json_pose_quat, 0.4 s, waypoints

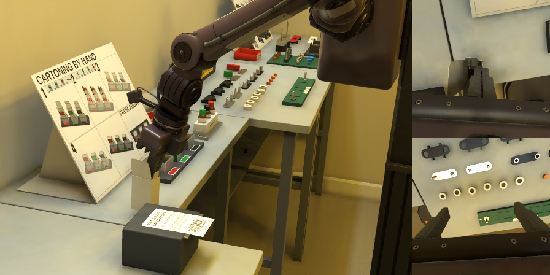R 468 -519 214, 0 0 -100, 0 -100 0, 110. L 372 491 88, 30 -4 -95, -15 -99 0, 0. Base. Camera -177 1659 612, 33 -89 -32, -93 -36 6
{"right": {"position": [0.468, -0.519, 0.214], "rotation": [0.000, -1.000, 0.000, 0.001], "gripper": 0.110}, "left": {"position": [0.372, 0.491, 0.088], "rotation": [0.011, 0.985, -0.074, 0.154], "gripper": 0.000}, "base": [0.000, 0.000, 0.000]}

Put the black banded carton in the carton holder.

{"right": {"position": [0.468, -0.520, 0.214], "rotation": [0.001, -1.000, 0.000, 0.000]}, "left": {"position": [0.399, 0.358, 0.125], "rotation": [0.043, 0.946, -0.284, 0.147]}}
